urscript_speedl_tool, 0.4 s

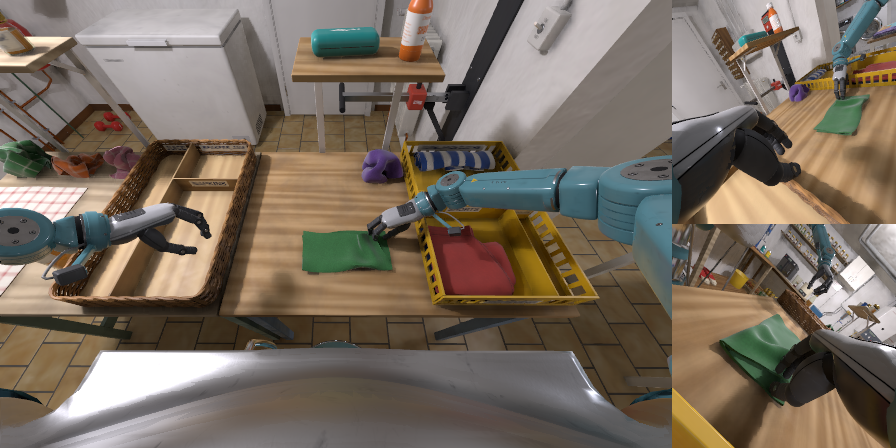R 132 562 319, -26 96 -3, -96 -26 -12, 16, tips 16 35 123, 21 64 125, 4 66 125. L -294 420 226, 40 92 -2, -50 20 -84, 25, tips 15 -27 124, 21 -67 126, 4 -67 126. Base. Head 0 57. Camera 582, 0 84 54, 100 0 0

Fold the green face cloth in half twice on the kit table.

speedl(in_tool([0.001, 0.007, -0.003, -0.18, -0.01, 0.02]), a=5) # right
rq_move(232) # right
set_thumb([0.000, 0.014, -0.005]) # right
set_index([0.000, -0.010, -0.002]) # right
set_middle([0.000, -0.007, -0.003]) # right
speedl(in_tool([0.000, 0.000, 0.000, 0.00, 0.00, 0.00]), a=5) # left
rq_move(190) # left
set_thumb([0.000, 0.000, 0.000]) # left
set_index([0.000, 0.000, 0.000]) # left
set_middle([0.000, 0.000, 0.000]) # left
set_base([0.000, 0.000, 0.000])
set_head([0.00, 0.00])
